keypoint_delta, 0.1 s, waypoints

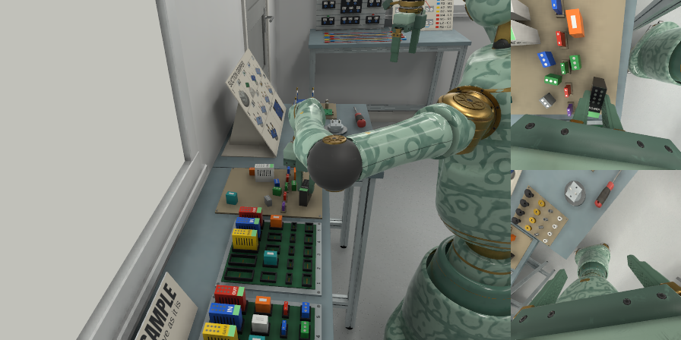R 440 317 1145, 0 100 0, 71 0 71, 110. L 105 574 817, 0 100 0, 93 0 -37, 21. Base. Camera 621, -3 53 85, 100 6 0

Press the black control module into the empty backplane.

R500500500 L490473491482500511519500489 B500500499
